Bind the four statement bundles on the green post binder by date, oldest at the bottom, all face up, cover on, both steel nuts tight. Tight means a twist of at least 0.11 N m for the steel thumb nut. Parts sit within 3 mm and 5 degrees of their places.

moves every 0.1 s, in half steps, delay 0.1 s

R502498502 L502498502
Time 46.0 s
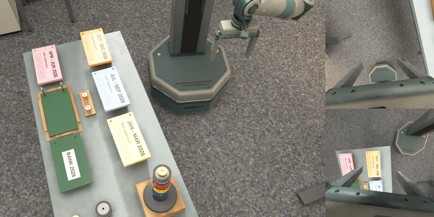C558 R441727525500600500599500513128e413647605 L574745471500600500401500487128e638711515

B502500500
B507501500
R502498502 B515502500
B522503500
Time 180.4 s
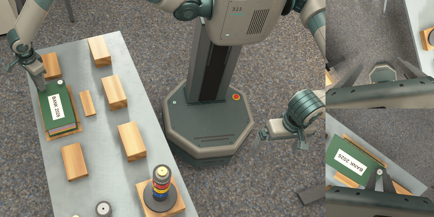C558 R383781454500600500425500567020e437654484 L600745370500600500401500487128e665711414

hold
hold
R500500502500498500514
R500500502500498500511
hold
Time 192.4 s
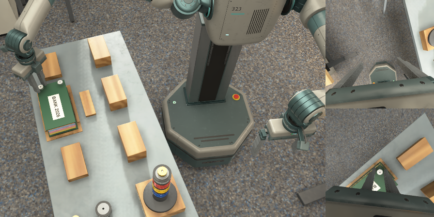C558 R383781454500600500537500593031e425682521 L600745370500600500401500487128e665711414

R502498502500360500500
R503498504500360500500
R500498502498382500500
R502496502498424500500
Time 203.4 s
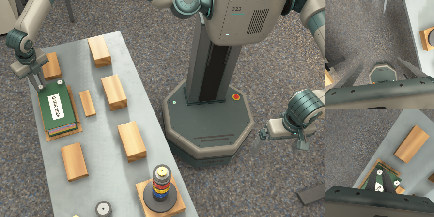C558 R383781454500600500575500566019e425680521 L600745370500600500401500487128e665711414

R500498500500640498500
R500498500500640500500
R500498500500640500500
R500498500500642500500
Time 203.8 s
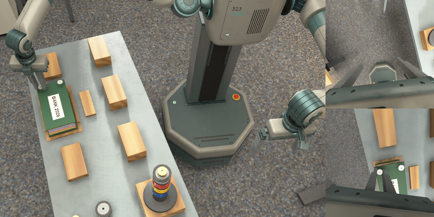C558 R383781454500600500600500493019e426677518 L600745370500600500401500487128e665711414

R500498500500642500500
R500498500500642502500
R500498500500642502500
R500498500500640502500
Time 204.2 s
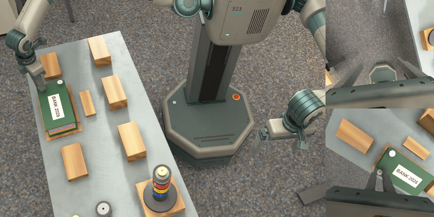C558 R383781454500600500564500423019e427673515 L600745370500600500401500487128e665711414

R502500502498640500500
R502500502498640500500
R502498502498642500500
R502498502500642500500e509472460
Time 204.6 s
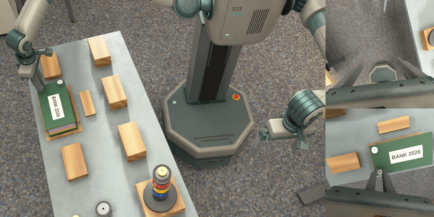C558 R383781454500600500491500400019e428669511 L600745370500600500401500487128e665711414

R502500502500642500500
R502500502500640500500
R502500502500640500500
R502500502500640500500e511476450
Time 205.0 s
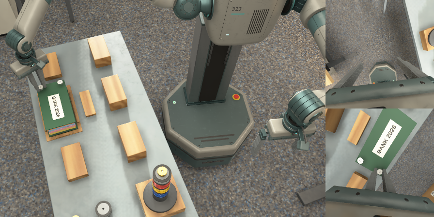C558 R383781454500600500422500437019e430664506 L600745370500600500401500487128e665711414

R502500502500642500500
R502500502500642500500
R500498502500640500500
R500498502500632500500e514482442
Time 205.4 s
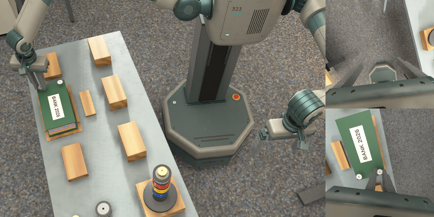C558 R383781454500600500401500512019e432659498 L600745370500600500401500487128e665711414

R500498502500596500500
R500498502500554500500
hold
hold
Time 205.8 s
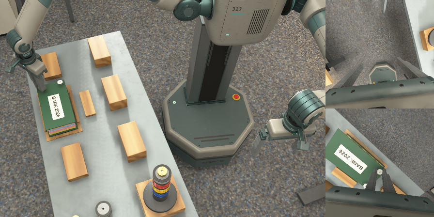C558 R383781454500600500419500559019e434656491 L600745370500600500401500487128e665711414

hold
hold
R500498502500500500515
R500498502500500500512
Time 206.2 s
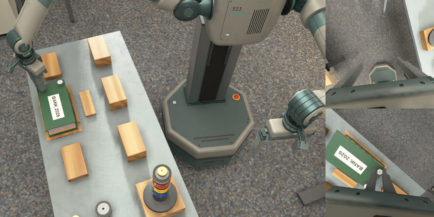C558 R383781454500600500420500560019e434656491 L600745370500600500401500487128e665711414

hold
hold
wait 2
R502496502500484500500
R502496502500464500500
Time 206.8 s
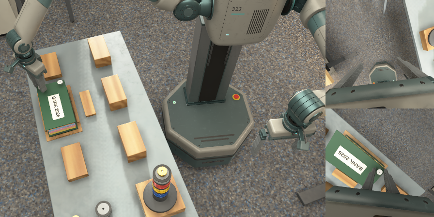C558 R383781454500600500420500560031e434656491 L600745370500600500401500487128e665711414

R502496502500428500500
R502498502500394500500
R502498502498372500500
R502498502500362500500
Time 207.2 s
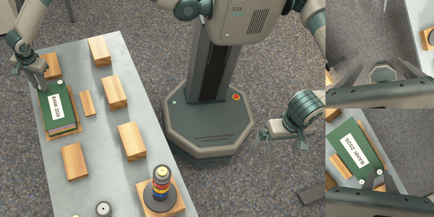C558 R383781454500600500402500521031e433658495 L600745370500600500401500487128e665711414

R500498502500358502500e483532543
R500498502500356502500
R502498502500356500500
R502498502500356500500
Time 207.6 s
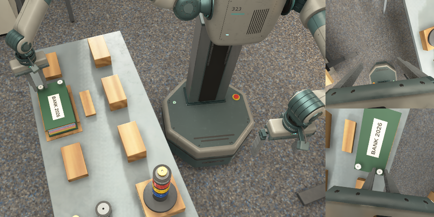C558 R383781454500600500417500445031e430662503 L600745370500600500401500487128e665711414

R502498502500356500500
R502498502500362500500
R502498500500400500500
hold
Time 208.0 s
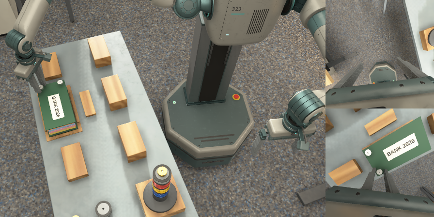C558 R383781454500600500481500402031e428668510 L600745370500600500401500487128e665711414

R502498502500478500500
R502496502500494500469
hold
hold
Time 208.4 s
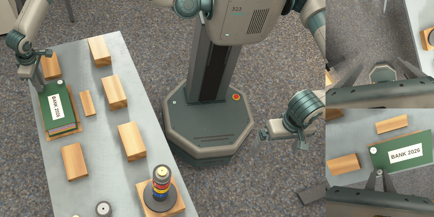C558 R383781454500600500496500400020e428669512 L600745370500600500401500487128e665711414

hold
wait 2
R500496502500516500500e500496488
R500498502500532500500
R502498500500556500500
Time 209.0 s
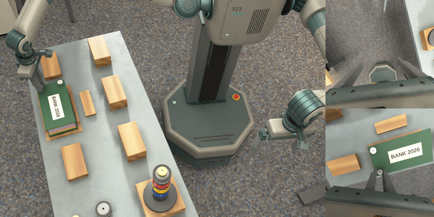C558 R383781454500600500492500400019e428669511 L600745370500600500401500487128e665711414

R502498500500572500500
R502498500500584500500
R502498500500588500500
R500498502500590500500
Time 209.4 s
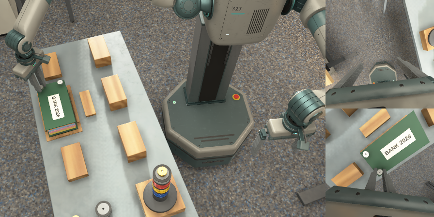C558 R383781454500600500454500411019e429667509 L600745370500600500401500487128e665711414

R500498502500590500500
R500498502500590500500
R500498502500590500500
R502498502500590500500e509482462
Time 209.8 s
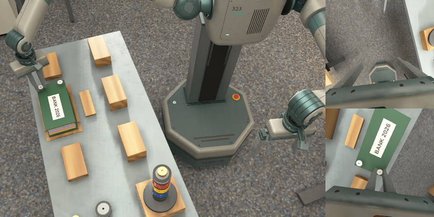C558 R383781454500600500417500445019e430664505 L600745370500600500401500487128e665711414

R502498502500590500500
R502498502500590500500
R502498502500590500500
R500498502500592500500
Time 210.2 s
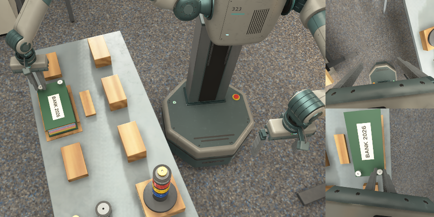C558 R383781454500600500400500492019e431660500 L600745370500600500401500487128e665711414

R500498502500592500500
R500498502500592500500
R502498502500586500500
R502498502500562500500
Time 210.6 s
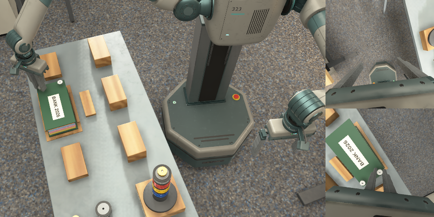C558 R383781453500600500409500542020e433658495 L600745370500600500401500487128e665711414

hold
R502498502500514500500
hold
hold
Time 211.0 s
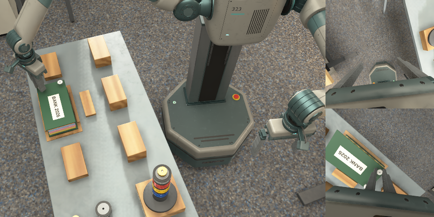C558 R383782453500600500420500560019e434657492 L600745370500600500401500487128e665711414

hold
R502498502500510500500
R502498502500518500500
R502498502500516500500
R502498502500510500500
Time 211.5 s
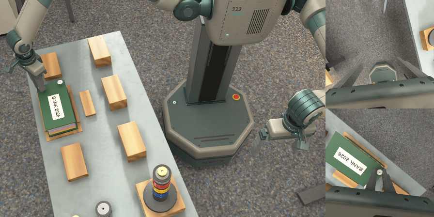C558 R383782454500600500423500564019e434656491 L600745370500600500401500487128e665711414

hold
hold
hold
R503496504500516500500e505498477
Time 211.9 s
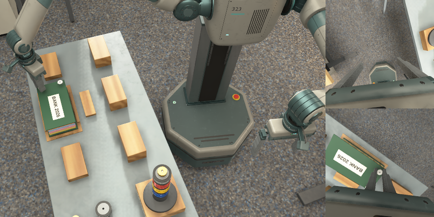C558 R383782453500600500425500567018e434656491 L600745370500600500401500487128e665711414

R503496504500530500500e513492458
R502496502500528500500
R502496502
hold
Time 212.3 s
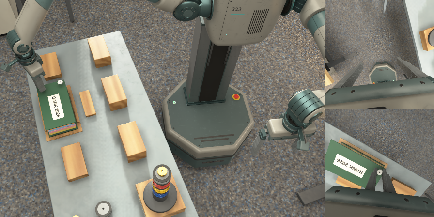C558 R383782454500600500434500575019e436655487 L600745370500600500401500487128e665712414

hold
hold
hold
R502496502500504500515
hold
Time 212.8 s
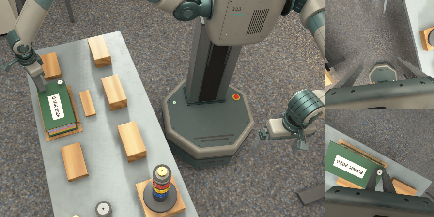C558 R383782454500600500435500576019e436655486 L600745370500600500401500487128e665711414

hold
hold
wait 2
R503492504
R503482504
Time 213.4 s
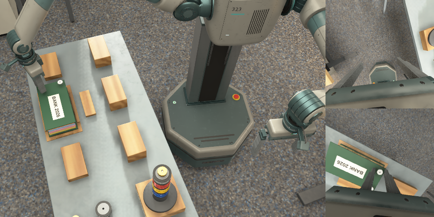C558 R383781453500600500436500577034e436655485 L600745370500600500401500487128e665712414

R502462502
R502446502500498500518
R502428502500488500500
R506420503500476500532e522460515
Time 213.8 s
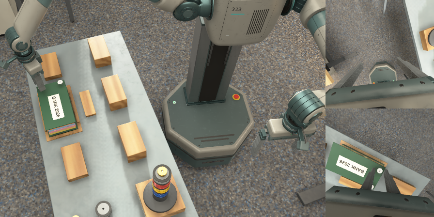C558 R383777454500600500436500577041e437652486 L600745370500600500401500487128e665712414

R515416508498466500500
R530420514500460500521
R545426520500458500500
R556430527500458500521e532450560
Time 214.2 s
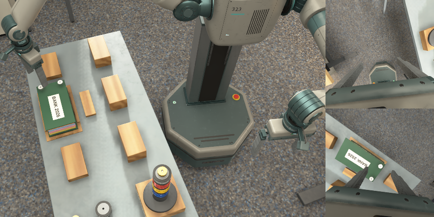C558 R385764454500600500424500565095e442644491 L600745370500600500401500487128e665711414

R564436528500458500500
R566438529500458500512
R569440531500458500500
R569440531500458498500e537462568
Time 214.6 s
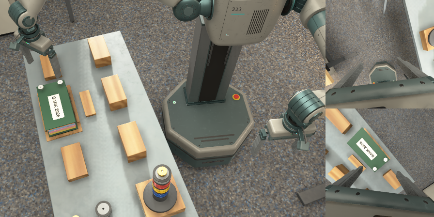C558 R394754458499600500411500545128e448635501 L600745370500600500401500487128e665712414

R565446530500462498500e528474575
R556452527500468498500
R541464523500476498500
R528474516502484500500
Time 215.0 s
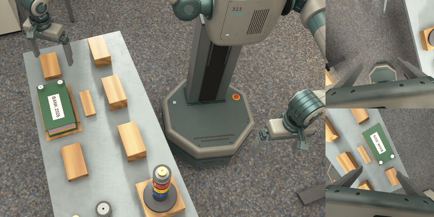C558 R404745463499600499403500525128e455628513 L600745370500600500401500487128e665711414

R517484508
hold
R504496503500498498500
hold
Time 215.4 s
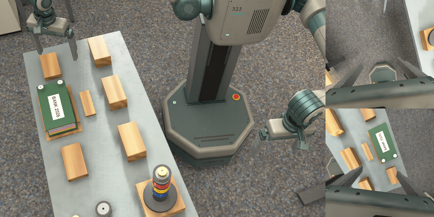C558 R408742464499600500402499518128e457626516 L600745370500600500401500487128e664711414

hold
R503498504500500500500
hold
hold
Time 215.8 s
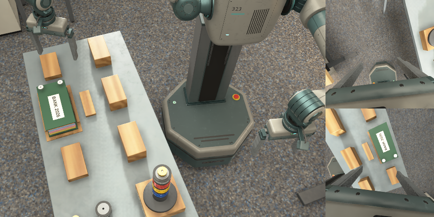C558 R408742464500600500401500517128e457627516 L600745370500600500401500487128e665711414

hold
hold
hold
hold
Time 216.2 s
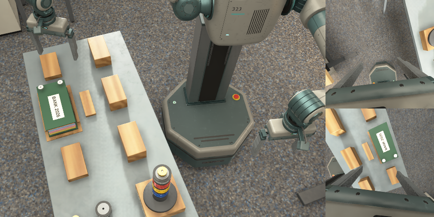C558 R408742464500600500401500517128e457627516 L600745370500600500401500487128e665711414

hold
hold
hold
hold
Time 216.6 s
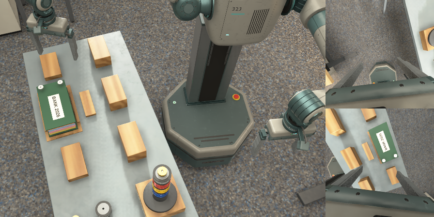C558 R408742464500600500402500517128e457627516 L600745370500600500401500487128e665711414

hold
hold
hold
hold
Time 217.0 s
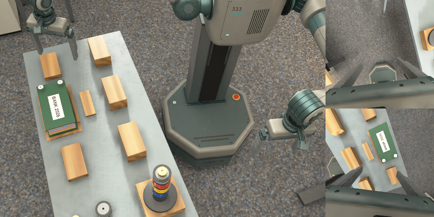C558 R408742464500600500402500517128e457627516 L600745370500600500401500487128e665711414

done
